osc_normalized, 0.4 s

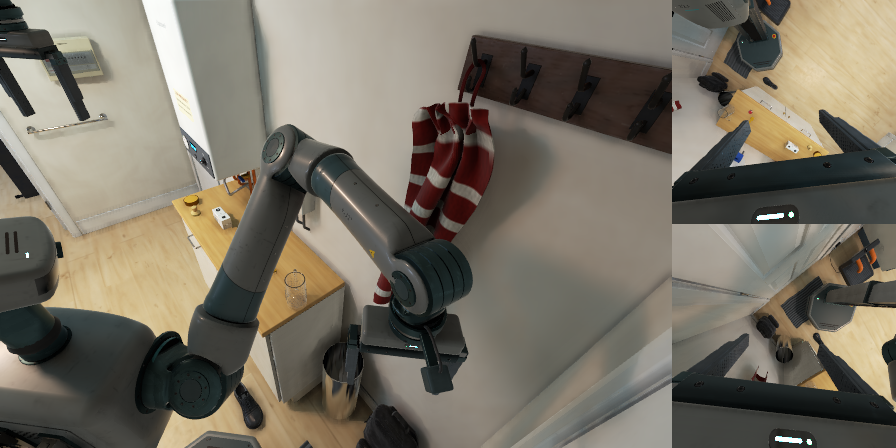R 78 -571 580, 0 0 -100, 0 100 0, 128. L 493 238 816, 0 0 -100, 0 100 0, 128. Camera -157 -482 1099, 77 6 -64, 10 -99 3

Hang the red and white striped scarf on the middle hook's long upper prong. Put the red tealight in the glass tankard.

[0.055, -0.046, 0.007, -0.053, -0.083, -0.139, -0.35, 0.117, -0.165, -0.136, -0.140, 0.015, -0.041, -0.25]
